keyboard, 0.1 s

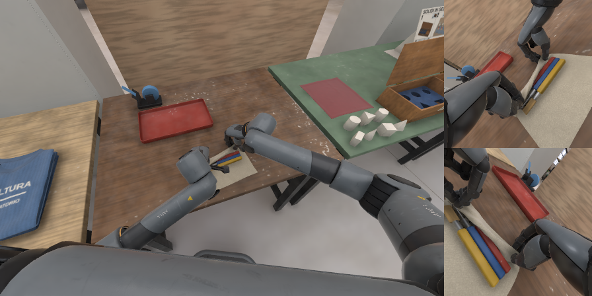R 47 617 454, -1 100 1, -71 -1 71, 9, tips 17 34 123, 25 59 125, 6 60 125, -13 40 67. L -66 597 340, 0 100 1, 6 1 -100, 0, tips 17 -49 120, 24 -55 124, 6 -50 122, -14 -43 56. Base. Head 6 54. Camera 633, 0 81 58, 100 0 0

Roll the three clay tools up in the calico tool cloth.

R> x9 thumb 1 5 -1 index -1 -2 0 middle 0 -2 0 ring 0 0 -2
